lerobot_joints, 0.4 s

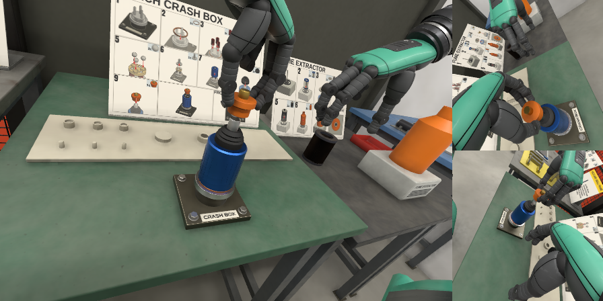R joints 95 108 -33 97 137 -106 -48, 354 -453 182, 0 0 -100, 51 86 0, 85, tips 15 -4 125, 24 97 126, 6 97 125, -10 41 66, -21 39 59. L joints 148 -13 -84 57 130 -70 -17, 434 -271 189, 0 0 -100, 4 100 0, 30, tips 16 -22 124, 24 -67 125, 5 -67 125, -10 -42 56, -22 -42 51. Torso joints 60. Base. Head -42 14. Camera 254 -63 269, 56 -65 -51, -61 -74 27
{"right_j1.pos": 94.7, "right_j2.pos": 108.2, "right_j3.pos": -32.8, "right_j4.pos": 96.8, "right_j5.pos": 136.7, "right_j6.pos": -105.8, "right_j7.pos": -47.6, "right_grip.pos": 89, "right_thumb_x.pos": 14.6, "right_thumb_y.pos": -3.6, "right_thumb_z.pos": 124.6, "right_index_x.pos": 23.8, "right_index_y.pos": 96.6, "right_index_z.pos": 125.6, "right_middle_x.pos": 6.2, "right_middle_y.pos": 97.0, "right_middle_z.pos": 125.0, "right_ring_x.pos": -10.1, "right_ring_y.pos": 40.5, "right_ring_z.pos": 65.6, "right_little_x.pos": -21.0, "right_little_y.pos": 39.4, "right_little_z.pos": 59.1, "left_j1.pos": 147.8, "left_j2.pos": -12.5, "left_j3.pos": -83.6, "left_j4.pos": 57.5, "left_j5.pos": 129.9, "left_j6.pos": -70.2, "left_j7.pos": -16.9, "left_grip.pos": 31, "left_thumb_x.pos": 15.6, "left_thumb_y.pos": -22.1, "left_thumb_z.pos": 124.3, "left_index_x.pos": 23.9, "left_index_y.pos": -67.4, "left_index_z.pos": 125.1, "left_middle_x.pos": 5.4, "left_middle_y.pos": -66.8, "left_middle_z.pos": 124.9, "left_ring_x.pos": -9.8, "left_ring_y.pos": -42.5, "left_ring_z.pos": 56.0, "left_little_x.pos": -21.7, "left_little_y.pos": -41.7, "left_little_z.pos": 51.1, "t1.pos": 60.5, "forward.pos": 0.0, "left.pos": 0.0, "turn_left.pos": 0.0, "pan.pos": -42.0, "tilt.pos": 13.9}

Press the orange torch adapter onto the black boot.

{"right_j1.pos": 94.7, "right_j2.pos": 108.2, "right_j3.pos": -32.8, "right_j4.pos": 96.8, "right_j5.pos": 136.7, "right_j6.pos": -105.8, "right_j7.pos": -47.6, "right_grip.pos": 89, "right_thumb_x.pos": 14.6, "right_thumb_y.pos": -3.2, "right_thumb_z.pos": 124.6, "right_index_x.pos": 23.4, "right_index_y.pos": 95.9, "right_index_z.pos": 125.5, "right_middle_x.pos": 6.1, "right_middle_y.pos": 97.1, "right_middle_z.pos": 125.9, "right_ring_x.pos": -10.1, "right_ring_y.pos": 40.5, "right_ring_z.pos": 65.6, "right_little_x.pos": -20.7, "right_little_y.pos": 39.5, "right_little_z.pos": 58.9, "left_j1.pos": 147.6, "left_j2.pos": -12.2, "left_j3.pos": -83.7, "left_j4.pos": 58.2, "left_j5.pos": 129.7, "left_j6.pos": -69.6, "left_j7.pos": -16.7, "left_grip.pos": 16, "left_thumb_x.pos": 16.7, "left_thumb_y.pos": -43.1, "left_thumb_z.pos": 119.2, "left_index_x.pos": 22.3, "left_index_y.pos": -57.1, "left_index_z.pos": 122.2, "left_middle_x.pos": 5.5, "left_middle_y.pos": -57.0, "left_middle_z.pos": 121.3, "left_ring_x.pos": -10.0, "left_ring_y.pos": -42.0, "left_ring_z.pos": 56.3, "left_little_x.pos": -21.3, "left_little_y.pos": -41.7, "left_little_z.pos": 51.3, "t1.pos": 60.5, "forward.pos": 0.2, "left.pos": 0.0, "turn_left.pos": 0.0, "pan.pos": -41.9, "tilt.pos": 13.9}
